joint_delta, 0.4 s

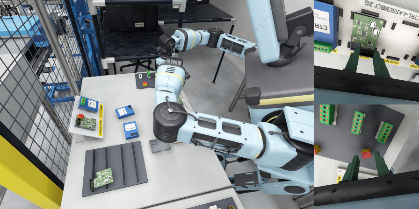R joints 118 36 -86 85 -91 93 -103, 580 -208 50, 0 0 -100, -47 -88 0, 34. L joints 119 13 -88 94 90 -92 -65, 479 3 50, 0 1 -100, -56 83 0, 30. Torso joints 376. Base. Camera 334 603 624, 24 -67 -70, -93 -36 3

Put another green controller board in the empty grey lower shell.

L493501492508483509502491 B500500500
